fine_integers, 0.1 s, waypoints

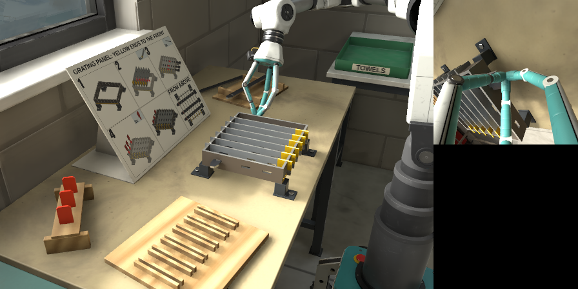R 449 0 58, -2 50 -86, -85 -47 -25, 0, tips 0 -4 198, 4 2 200, -3 3 200. Base. Camera 76 1022 569, 38 -78 -49, -90 -44 0
44910,-34,5828,-23377,12796,3694,0,0,-402,19833,397,227,19979,-350,270,19980,0,0,0

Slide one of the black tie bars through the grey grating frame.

44940,382,5827,-23413,12855,3728,3314,0,1513,19049,-2342,-1358,18498,2338,-1340,18510,0,0,0
